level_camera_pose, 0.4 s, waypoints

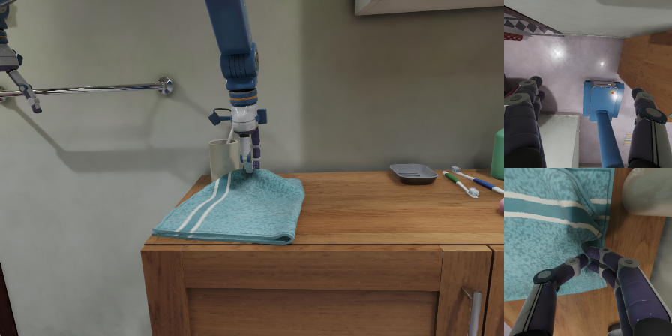R -13 201 792, 4 99 13, 17 -14 98, 0, tips 0 -8 144, 12 5 145, -12 5 146. L -595 47 874, 0 100 0, 100 0 -10, 126, tips 0 75 145, 12 -74 147, -12 -74 147. Camera 267, -1 25 97, 100 5 0
R497550448504599513517486598000t500500500i500500500m500500500 L351512468500600500600500490126t500500500i500500500m500500500

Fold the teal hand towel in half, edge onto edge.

R497557452501600502517498599000t500527482i500479488m500477486 L351512469
